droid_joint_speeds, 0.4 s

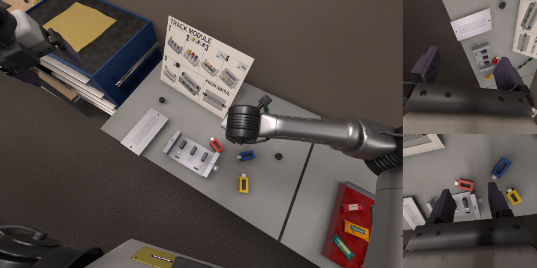R joints 84 25 -94 121 -118 94 117, 445 -53 221, 34 -8 -94, -35 -93 -5, 58. L joints -11 109 24 120 108 -84 -99, 400 417 424, 15 0 -99, 70 -71 11, 94. Torso joints 438. Base. Head 14 69. Camera 214 14 711, 35 9 -93, 25 -97 0

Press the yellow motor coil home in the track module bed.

[-0.35, -0.01, -0.15, -0.11, -0.18, 0.33, 1.10, 0.38, 0.00, 0.00, 0.00, 0.00, 0.00, 0.00, 0.00, 0.00, 0.000, 0.000, 0.000, 0.000, 0.00, 0.00]
